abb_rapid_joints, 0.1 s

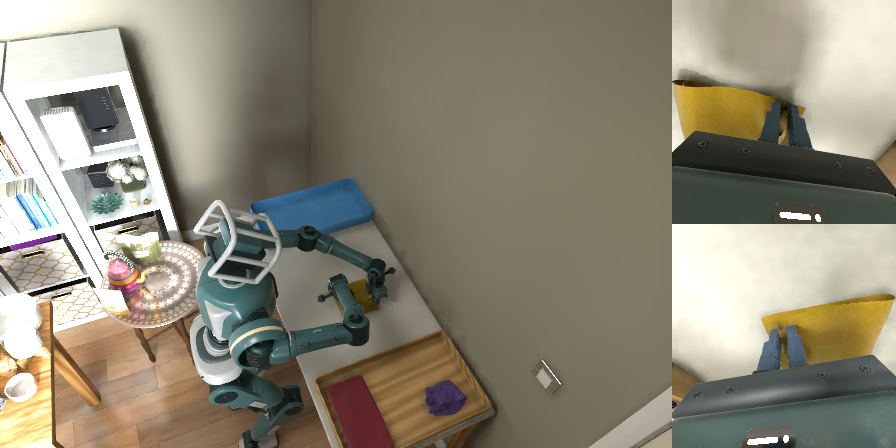R joints 87 8 -113 91 -107 68 -93, 455 7 785, 22 -4 -97, -3 100 -5, 11. L joints 75 1 -90 44 -99 74 45, 589 11 784, 5 -8 -100, 4 -100 9, 12. Torso joints 355. Base. Camera -37 -936 2451, 27 62 -73, 93 -36 4
T_ROB_R: MoveAbsJ [87.5,8.3,-113.2,91.0,-107.3,68.2,-92.8], vmax, fine, tool0;
T_ROB_R: g_MoveTo 11.0;
T_ROB_L: MoveAbsJ [75.2,1.3,-89.9,43.7,-98.6,73.7,45.5], vmax, fine, tool0;
T_ROB_L: g_MoveTo 12.1;
Set_torso [354.6];
Set_base [0.0,0.0,0.0];

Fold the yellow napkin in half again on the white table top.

T_ROB_R: MoveAbsJ [87.7,9.3,-113.4,91.9,-107.6,68.0,-92.8], vmax, fine, tool0;
T_ROB_R: g_MoveTo 15.2;
T_ROB_L: MoveAbsJ [75.2,0.4,-89.9,42.7,-98.6,73.7,45.2], vmax, fine, tool0;
T_ROB_L: g_MoveTo 14.4;
